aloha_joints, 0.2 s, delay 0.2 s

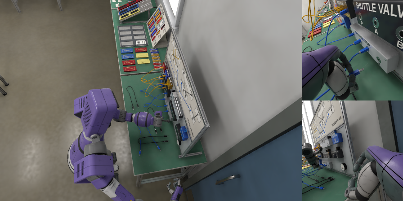R joints 59 46 -80 37 1 76 102, 475 -264 120, -10 86 -50, 80 37 47, 12, tips 18 28 106, 18 66 108, 6 43 74, -10 40 66. L joints 37 12 -25 81 -20 -97 107, 518 247 54, 26 -1 -97, -7 -100 -1, 0, tips 18 -38 106, 19 -60 107, 6 -45 63, -10 -43 56. Torso joints 525. Base. Camera 167 -446 1576, 17 50 -85, 98 -19 8
[0.640, 0.210, -0.437, 1.414, -0.341, -1.698, 1.867, 0.00, 0.018, -0.038, 0.106, 0.019, -0.060, 0.107, 0.006, -0.045, 0.063, -0.010, -0.043, 0.056, 1.024, 0.808, -1.389, 0.645, 0.016, 1.332, 1.788, 0.12, 0.018, 0.028, 0.106, 0.018, 0.066, 0.108, 0.006, 0.043, 0.074, -0.010, 0.040, 0.066, 0.525, 0.000, 0.000, 0.000]

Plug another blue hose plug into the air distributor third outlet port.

[0.777, 0.135, -0.414, 1.143, -0.364, -1.624, 1.935, 0.00, 0.019, -0.048, 0.100, 0.020, -0.049, 0.102, 0.006, -0.045, 0.063, -0.010, -0.042, 0.057, 1.023, 0.809, -1.389, 0.647, 0.017, 1.332, 1.788, 0.12, 0.018, 0.028, 0.106, 0.018, 0.066, 0.108, 0.006, 0.043, 0.073, -0.010, 0.040, 0.066, 0.525, 0.000, 0.000, 0.000]
